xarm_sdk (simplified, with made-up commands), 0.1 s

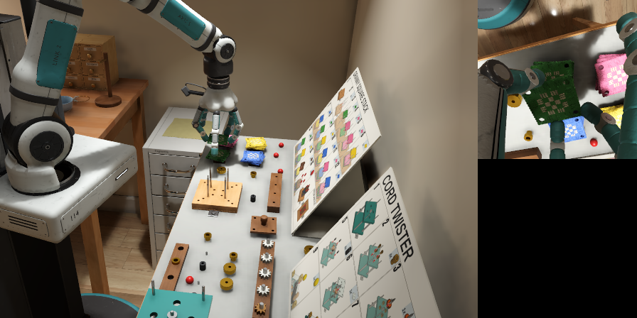R 315 396 72, 0 0 -100, 83 56 0, 55, tips 0 -35 146, 90 -29 145, 21 29 146, -21 30 146, -92 -30 144. Base. Camera 748 -686 658, -28 82 -49, 94 34 3
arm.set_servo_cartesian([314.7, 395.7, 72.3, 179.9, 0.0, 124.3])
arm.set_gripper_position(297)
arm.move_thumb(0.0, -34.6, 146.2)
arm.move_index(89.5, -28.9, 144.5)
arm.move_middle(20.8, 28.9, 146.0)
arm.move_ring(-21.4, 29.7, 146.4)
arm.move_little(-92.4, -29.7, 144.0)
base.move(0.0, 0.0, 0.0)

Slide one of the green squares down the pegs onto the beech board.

arm.set_servo_cartesian([317.3, 390.3, 95.0, 179.9, 0.0, 124.3])
arm.set_gripper_position(218)
arm.move_thumb(0.0, -29.0, 144.2)
arm.move_index(89.2, -28.6, 144.7)
arm.move_middle(18.7, 25.8, 144.8)
arm.move_ring(-16.8, 23.6, 144.4)
arm.move_little(-92.1, -29.5, 144.2)
